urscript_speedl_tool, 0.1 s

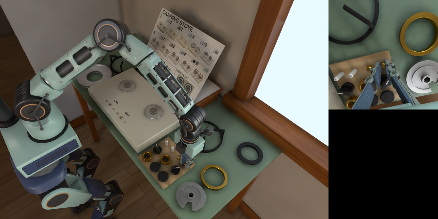R 94 864 477, 0 100 0, 64 0 -77, 14. Base. Camera 895, 1 75 66, 100 -1 0

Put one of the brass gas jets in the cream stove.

speedl(in_tool([-0.001, -0.001, -0.119, 0.00, 0.00, 0.00]), a=5)
rq_move(255)
set_base([0.000, 0.000, 0.00])
